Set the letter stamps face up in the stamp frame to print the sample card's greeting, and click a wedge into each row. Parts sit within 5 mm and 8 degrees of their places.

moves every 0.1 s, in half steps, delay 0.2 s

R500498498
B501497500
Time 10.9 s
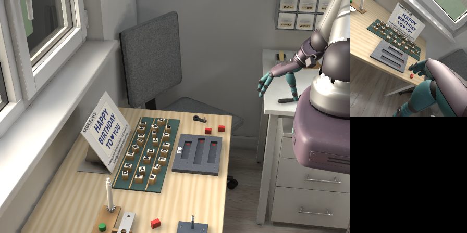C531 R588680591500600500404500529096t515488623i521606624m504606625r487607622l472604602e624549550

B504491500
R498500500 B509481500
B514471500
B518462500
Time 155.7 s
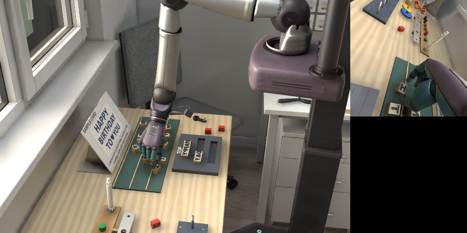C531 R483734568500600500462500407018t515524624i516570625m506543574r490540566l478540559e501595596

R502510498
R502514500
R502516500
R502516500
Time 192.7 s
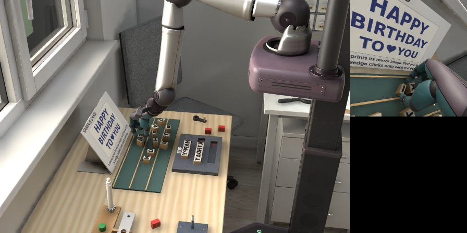C531 R467733609500600500423500564018t515524624i515570625m506543574r490540566l479539560e504596607

R502502500
R502506502
R502510502
R502514502
R502514502
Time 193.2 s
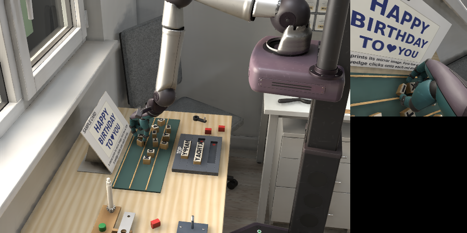C531 R467734609500600500423500564018t515524624i515570625m506543574r490540566l479539560e504597607

R502516500
R502516500
R502514500
R502508500
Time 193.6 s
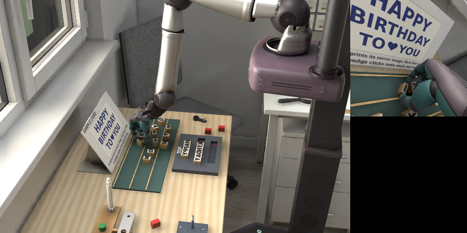C531 R467737609500600500423500564018t515524624i515570625m506543574r490540566l479539560e503599607

R502504500
hold
Rt500503500i500495500
hold
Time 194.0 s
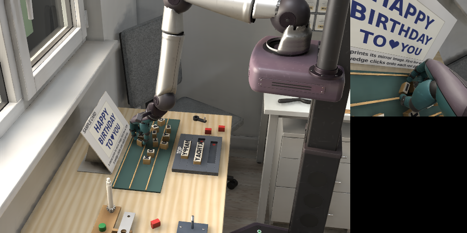C531 R467738609500600500423500564018t515524624i515570625m506543574r490540566l479539560e503601607

hold
Rt500503501i500495500
Ri500495500
Rt499500500i500499500
Rt500505498i501495498m500500499r500500499l500500499
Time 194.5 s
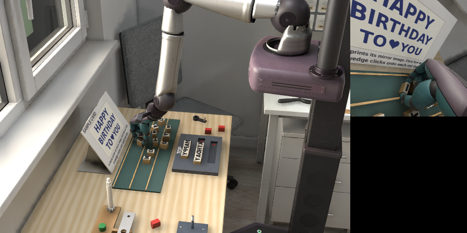C531 R467738609500600500423500564013t516526624i515565626m506543574r490540566l479539560e503601607

Rt501511496i502490496m500500497r500500497l501500497
Rt502514496i502487496
Rt501513497m500500497r500500497
Rt501513497m500500497r500500497l501500497
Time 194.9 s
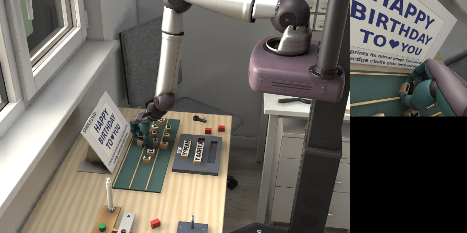C531 R467738609500600500423500564011t515527624i516563625m506543572r490540564l479539558e503601607

Rm500500497
Ri501487496m500500497r500500497
Rm500500497r500500497l500500498
hold
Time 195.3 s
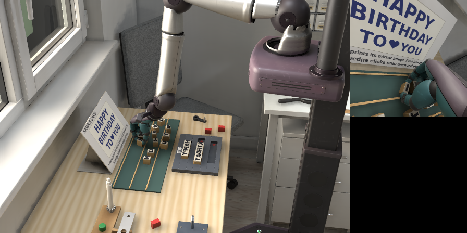C531 R467738609500600500423500564011t515528624i516564625m506543568r491540561l480539555e503601607

R502498500m500500497r499501498l500501498
R502490500
R502480500
R502464500m500501498r500501499l500501499
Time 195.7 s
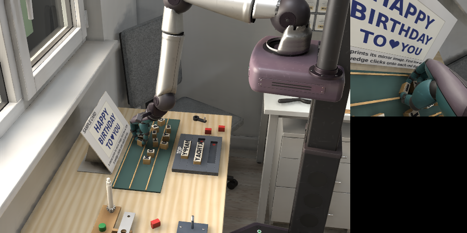C531 R467738609500600500423500564011t515528624i515563625m506543565r490540558l479540553e503600607

R504452501
R514440500
R532438502m500501500r500502499l500501499
R560452502500490498500
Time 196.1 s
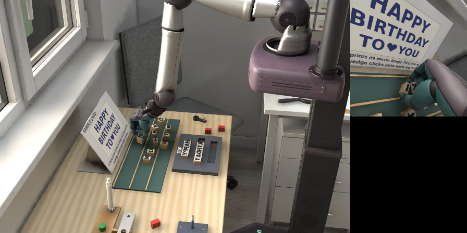C531 R467733609500600500423500564011t515528624i515563625m506544563r490541557l479541552e504594607

R589472501500478498500
R611488501500468500500
R624496501500462500500e537504579
R626498497498458500500e539510580
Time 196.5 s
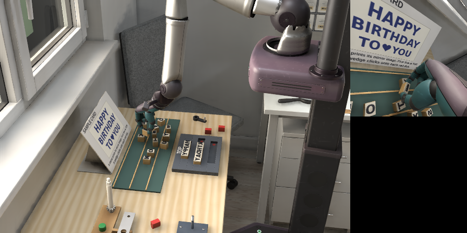C531 R478726610500600501418500557012t515528624i515563625m506545563r490543556l478542551e507588612

R627498496498456500500
R627496496498456502500
R629498494498458502500
R629498496498460500500
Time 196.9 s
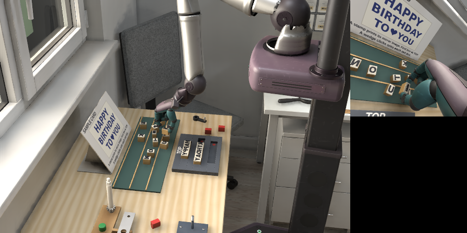C531 R495726610501600501408500540012t515528624i515563625m506545563r490543556l478542551e513590624

R623500495498464500500
R609510494498474500500
R592522494
R564538495
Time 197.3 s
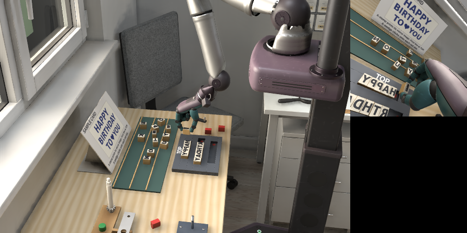C531 R515726610500600501402500519012t515528624i515563625m506545563r490543556l478542551e518595632

R537546498
R514546498
R504538499
hold
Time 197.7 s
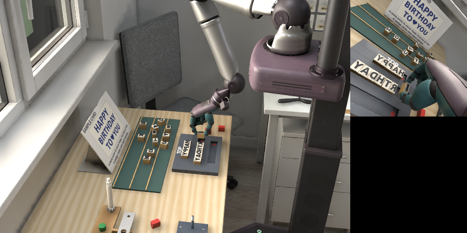C531 R525731609500600500401500515012t515528624i515563625m506545563r490543556l478542551e520604635

hold
R500504500
hold
hold
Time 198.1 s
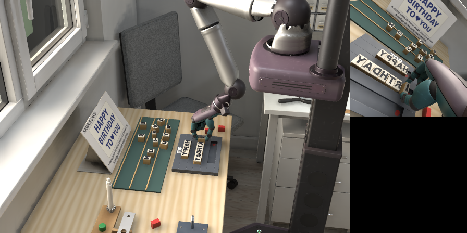C531 R525735609500600500401500515012t515528624i515563625m506545563r490543556l478542551e520607635

hold
R500502500
R498504500500498500500
R498506500
hold
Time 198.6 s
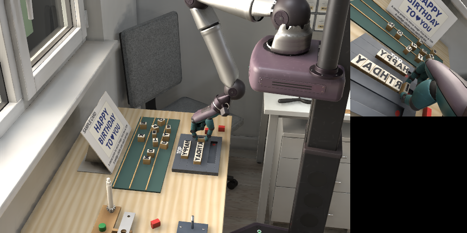C531 R524736609500600500401500515012t515528624i515563625m506545563r490543556l478542551e519607635

R500504500
hold
R500506500
R500508498
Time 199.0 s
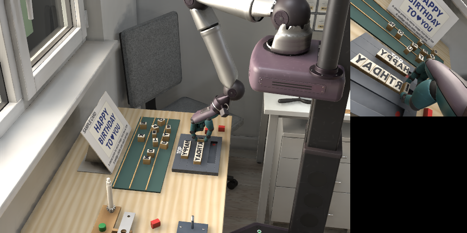C531 R524736609500600500401500514012t515528624i515563625m506545563r490543556l478542551e519608635

R501510496
R501508494
R501506494
R501504494
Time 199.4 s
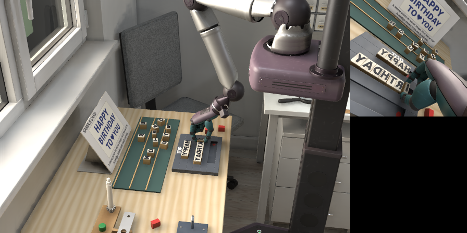C531 R524738609500600500401501514012t515528624i515563625m506545563r490543556l478542551e519609634

hold
hold
hold
R502502500
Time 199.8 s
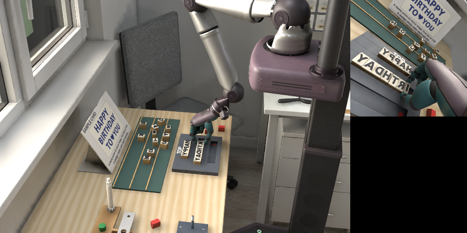C531 R524738608500600500401500514012t515528624i515563625m506545563r490543556l478542551e519610634

Rt500510498i501491498
Rt500503499i500497499
R502502500t500499500i500501500
Rt500497500i500503500
Ri500504500
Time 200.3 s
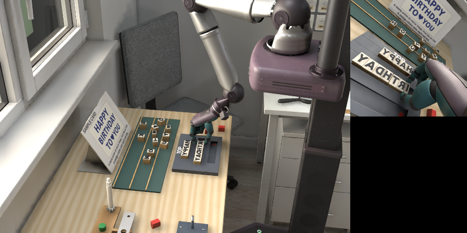C531 R524739608500600500401500514013t515526624i515564625m506545563r490543556l478542551e519610634

hold
hold
Rt501499500i500503501
hold
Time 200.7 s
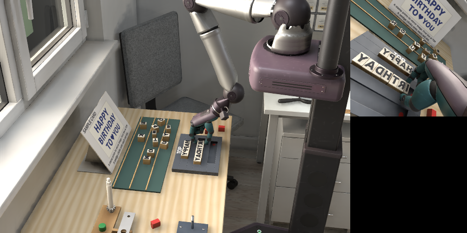C531 R524739608500600500401500514017t516524624i516566625m506545563r490543556l478542551e519610634

Ri499503501
Ri499504501
Rt499501500
hold
Ri499505501
hold
R500500500
R500494500
R500482498i500505501
R500468498i500503500
R498454502i500500499m500499503r500499502l500499502
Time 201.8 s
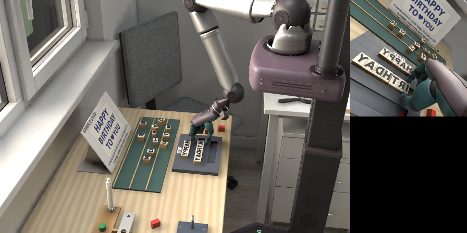C531 R524738608500600500401500514018t515525624i514570626m506545563r490543556l478542551e519610634

R482450511t500499500i500499499m500499506r500499504l500499503
R463454524500498500500r500497505l501497504
R439466538500496500500m500500506r500499506l501499505
R420480549500494500500m500500502l500500503
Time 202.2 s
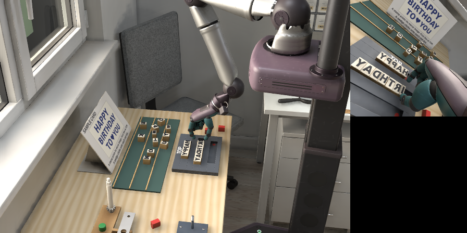C531 R522732609500600500401500514018t515525624i515570625m506544567r490541559l478541553e519601634

R407490557500492500500m500500502r500501503l500500503
R400496562500492502500m500500502r500500502
R396498563500492500500r500500502l501499502
R396500563502492500500m500500502
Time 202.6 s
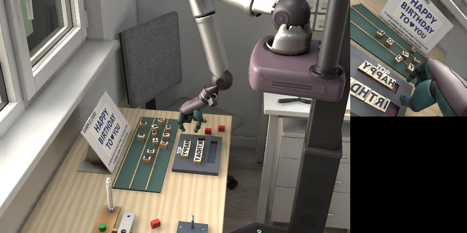C531 R510729616500600500401501511018t515524624i515570625m507544570r490541564l478540558e519593632

R393500565502492500500m500500502l500500501
R391500564500492500500
R394498563500492502500
R396498561500492502500
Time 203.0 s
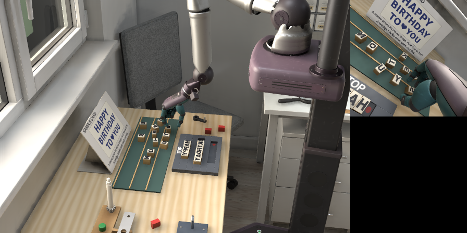C531 R491729627500600500400500506018t515524624i515570625m507543573r490541565l479539559e520590633

R405498557
R416498552502496500500
R432506543
R449514534
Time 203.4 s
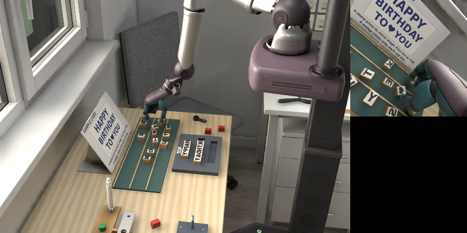C531 R475729636500600499400500502018t515524624i515570625m507543574r490541566l478539559e523592637

R468522521
R484524511
R495518503
hold
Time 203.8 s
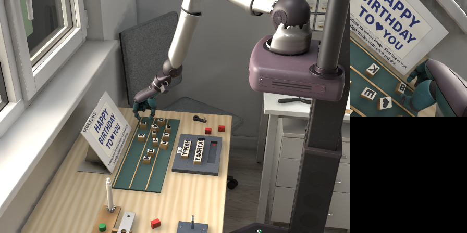C531 R468732640500600500400500501018t515524624i515570625m507543574r490541566l478539559e524597639

hold
hold
hold
R500502498
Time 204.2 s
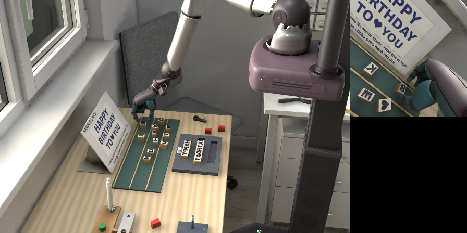C531 R468734640500600500400500502018t515524624i515570625m507543574r490541566l478539559e524599639

R500506498
R500510498
R500512500
R500514500
R500514500
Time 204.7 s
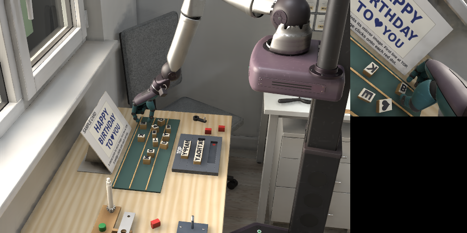C531 R468735640500600500400500502018t515524624i515570625m507543574r490541566l478539559e523600639

R502514500
R502512498
R500508498
hold
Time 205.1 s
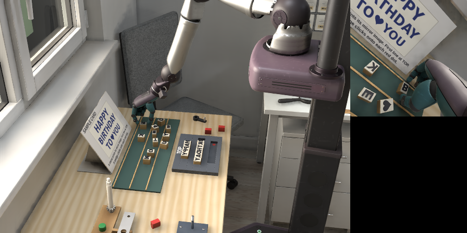C531 R468737640500600500400500502018t515524624i515570625m507543574r490541566l478539559e523602639

hold
Rt500504500i500496500
hold
hold
